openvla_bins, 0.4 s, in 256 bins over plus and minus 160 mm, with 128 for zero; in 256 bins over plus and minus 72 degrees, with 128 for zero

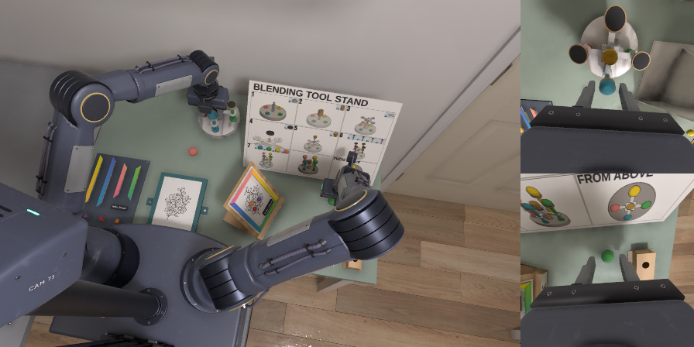R 229 67 1106, 3 20 98, 99 16 -6, 44. L -149 -183 1127, -1 37 93, 99 16 -6, 44. Base. Camera 1105, 0 -37 -93

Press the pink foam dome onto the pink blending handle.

128 128 128 128 128 128 103 128 123 116 128 128 128 103 128 128 128
